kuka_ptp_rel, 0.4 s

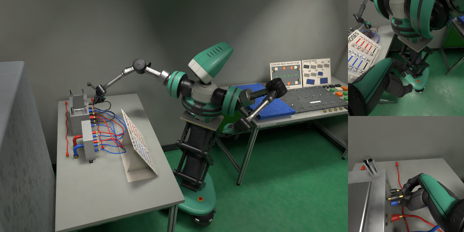R joints 3 108 -43 71 -98 66 -21, 221 -820 978, 25 -42 -87, -94 -30 -13, 14, tips 15 32 125, 24 61 125, 6 61 125, -10 40 66, -21 39 59. L joints -2 132 0 117 -20 88 94, 254 291 1143, -35 20 -92, 32 94 9, 29, tips 15 -25 124, 24 -69 125, 7 -68 125, -10 -40 66, -21 -39 60. Torso joints 321. Base. Camera 1541 465 2093, -76 -34 -56, -45 89 8

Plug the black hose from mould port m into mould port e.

R: PTP_REL {A1 -0.02, A2 -0.07, A3 0.07, A4 -0.08, A5 -0.04, A6 0.04, A7 -0.04}
R: GRIP(8.8)
R: SET_thumb({thumb_x 0.0, thumb_y -3.5, thumb_z 0.2})
R: SET_index({index_x 0.0, index_y -4.8, index_z 0.1})
R: SET_middle({middle_x 0.1, middle_y -5.0, middle_z 0.4})
L: PTP_REL {A1 -0.05, A2 0.02, A3 0.05, A4 -0.02, A5 0.02, A6 -0.01, A7 0.01}
L: GRIP(29.2)
